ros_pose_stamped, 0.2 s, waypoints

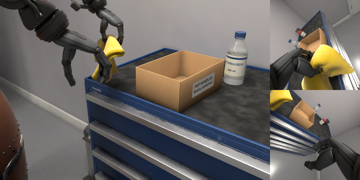R 428 -101 1082, 0 0 -100, 97 26 0, 45, tips 13 10 104, 17 68 105, 4 68 105, -10 69 102. L 475 233 1066, -8 2 -100, -97 24 9, 19, tips 12 -23 104, 17 -63 105, 5 -46 109, -11 -45 103. Camera 502 -615 1293, 5 90 -43, 100 -6 -2
right_pose: {position: {x: 0.4281, y: -0.1014, z: 1.0816}, orientation: {x: -0.609, y: -0.793, z: 0.001, w: 0.000}}
right_gripper: {position: 0.0454}
right_thumb: {thumb_x: 0.0127, thumb_y: 0.0101, thumb_z: 0.1042}
right_index: {index_x: 0.0174, index_y: 0.0680, index_z: 0.1051}
right_middle: {middle_x: 0.0036, middle_y: 0.0683, middle_z: 0.1051}
right_ring: {ring_x: -0.0104, ring_y: 0.0689, ring_z: 0.1023}
left_pose: {position: {x: 0.4748, y: 0.2329, z: 1.0656}, orientation: {x: 0.616, y: -0.787, z: -0.034, w: 0.025}}
left_gripper: {position: 0.0187}
left_thumb: {thumb_x: 0.0120, thumb_y: -0.0227, thumb_z: 0.1043}
left_index: {index_x: 0.0173, index_y: -0.0625, index_z: 0.1051}
left_middle: {middle_x: 0.0050, middle_y: -0.0456, middle_z: 0.1088}
left_ring: {ring_x: -0.0111, ring_y: -0.0450, ring_z: 0.1027}

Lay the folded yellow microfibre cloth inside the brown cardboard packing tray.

right_pose: {position: {x: 0.4280, y: -0.1015, z: 1.0816}, orientation: {x: -0.609, y: -0.793, z: 0.001, w: 0.001}}
right_gripper: {position: 0.0452}
right_thumb: {thumb_x: 0.0126, thumb_y: 0.0099, thumb_z: 0.1044}
right_index: {index_x: 0.0174, index_y: 0.0681, index_z: 0.1051}
right_middle: {middle_x: 0.0038, middle_y: 0.0682, middle_z: 0.1051}
right_ring: {ring_x: -0.0100, ring_y: 0.0686, ring_z: 0.1019}
left_pose: {position: {x: 0.4711, y: 0.2028, z: 1.0707}, orientation: {x: 0.682, y: -0.730, z: -0.034, w: 0.030}}
left_gripper: {position: 0.0039}
left_thumb: {thumb_x: 0.0138, thumb_y: -0.0404, thumb_z: 0.0988}
left_index: {index_x: 0.0174, index_y: -0.0629, index_z: 0.1051}
left_middle: {middle_x: 0.0039, middle_y: -0.0330, middle_z: 0.1023}
left_ring: {ring_x: -0.0109, ring_y: -0.0442, ring_z: 0.1024}
